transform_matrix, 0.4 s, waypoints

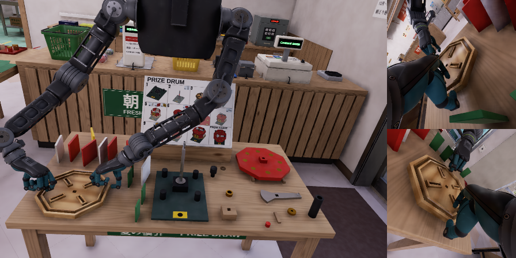R 466 -450 821, 25 9 -96, 15 98 13, 21, tips 17 22 107, 17 72 107, 6 44 74, -10 40 66. L 429 -234 818, 24 -11 -96, -3 99 -12, 22, tips 16 -21 106, 17 -73 107, 6 -43 74, -10 -40 66. Base. Camera 1208 -11 1516, -88 9 -47, 5 99 10
right matrix: -0.955 0.151 0.255 0.466 0.177 0.980 0.086 -0.450 -0.237 0.127 -0.963 0.821; gripper: 0.021; thumb: 0.017 0.022 0.107; index: 0.017 0.072 0.107; middle: 0.006 0.044 0.074; ring: -0.010 0.040 0.066
left matrix: -0.970 -0.027 0.242 0.429 -0.056 0.992 -0.113 -0.234 -0.237 -0.124 -0.964 0.818; gripper: 0.022; thumb: 0.016 -0.021 0.106; index: 0.017 -0.073 0.107; middle: 0.006 -0.043 0.074; ring: -0.010 -0.040 0.066
base: 0.000 0.000 0.000

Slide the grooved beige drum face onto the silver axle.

right matrix: -0.955 0.151 0.256 0.467 0.177 0.981 0.081 -0.450 -0.239 0.123 -0.963 0.802; thumb: 0.016 0.022 0.107; index: 0.016 0.072 0.107; ring: -0.010 0.041 0.066
left matrix: -0.968 -0.026 0.249 0.429 -0.055 0.992 -0.110 -0.235 -0.245 -0.120 -0.962 0.802; index: 0.016 -0.072 0.107; middle: 0.006 -0.043 0.075
